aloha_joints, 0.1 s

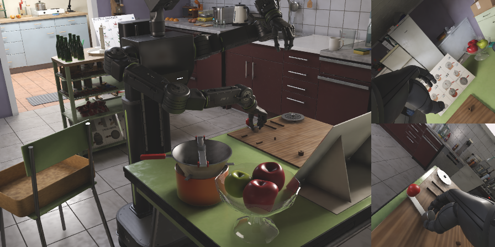R joints 68 -15 -93 71 71 -49 -4, 370 283 31, 0 0 -100, 0 100 0, 20, tips 13 21 105, 20 55 105, 5 53 105, -8 34 56, -18 33 50. L joints 115 67 -82 113 80 -73 39, 522 258 399, 25 -5 -97, -95 17 -26, 42, tips 12 -12 104, 20 -66 105, 5 -67 105, -8 -34 55, -18 -33 50. Torso joints 651. Camera 1502 -818 671, -78 51 -37, 56 83 -4
[2.004, 1.168, -1.423, 1.969, 1.393, -1.277, 0.682, 0.52, 0.012, -0.012, 0.104, 0.020, -0.066, 0.105, 0.005, -0.067, 0.105, -0.008, -0.034, 0.055, -0.018, -0.033, 0.050, 1.180, -0.257, -1.617, 1.239, 1.234, -0.851, -0.073, 0.25, 0.013, 0.021, 0.105, 0.020, 0.055, 0.105, 0.005, 0.053, 0.105, -0.008, 0.034, 0.056, -0.018, 0.033, 0.050, 0.651]

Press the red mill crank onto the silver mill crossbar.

[2.004, 1.168, -1.423, 1.969, 1.393, -1.277, 0.682, 0.52, 0.013, -0.012, 0.104, 0.020, -0.066, 0.105, 0.005, -0.066, 0.105, -0.008, -0.034, 0.054, -0.018, -0.033, 0.050, 1.180, -0.257, -1.617, 1.238, 1.234, -0.851, -0.073, 0.03, 0.014, 0.036, 0.101, 0.019, 0.048, 0.103, 0.005, 0.049, 0.103, -0.008, 0.034, 0.054, -0.017, 0.033, 0.048, 0.651]
